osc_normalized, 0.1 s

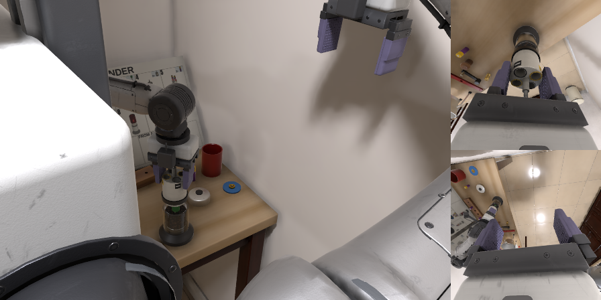R 527 39 508, 0 0 -100, 0 -100 0, 94. L 370 307 174, 0 0 -100, 61 -80 0, 52. Base. Camera 29 -279 692, 53 65 -55, 79 -61 5

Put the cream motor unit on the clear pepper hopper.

[0.000, 0.000, 0.000, 0.000, 0.000, 0.000, -1.00, 0.000, -0.001, -0.027, 0.000, 0.000, 0.000, 0.10, 0.000, 0.000, 0.000]
